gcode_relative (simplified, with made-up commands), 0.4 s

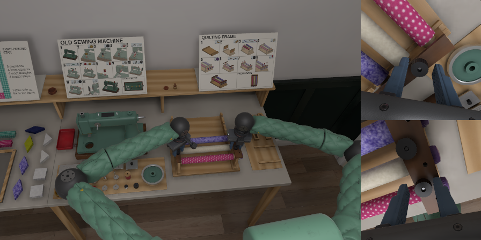R 722 -112 141, 1 1 -100, -14 -99 -1, 36. L 718 184 142, 1 1 -100, -55 83 0, 36. Base. Camera -58 310 1391, 61 -10 -78, -11 -99 4

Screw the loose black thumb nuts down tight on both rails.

T1 G91 G1 X-0.9 Y-0.8 Z1.5 A-0.1 B0.3 C19.5 S36.1
T2 G91 G1 X-0.5 Y-0.3 Z0.5 A-0.1 B-0.2 C42.1 S36.1
